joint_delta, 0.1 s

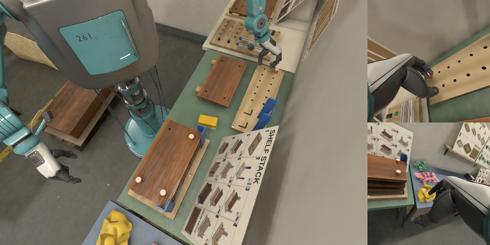R joints 11 41 -16 122 36 -72 36, 437 -231 221, 2 25 -97, 100 5 3, 50, tips 15 2 124, 15 91 126, 6 43 74. L joints 1 96 -64 93 5 -27 136, 237 661 103, 0 0 -100, -58 -82 0, 36, tips 15 -21 124, 24 -72 125, 6 -72 125. Torso joints 442. Base. Camera 715 79 808, -44 12 -89, 38 92 -6

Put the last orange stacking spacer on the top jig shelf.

R500500500500500500500499t500500500i501500499m500500500 L499466524420557535432500t500500500i500501500m500501500 B500500500
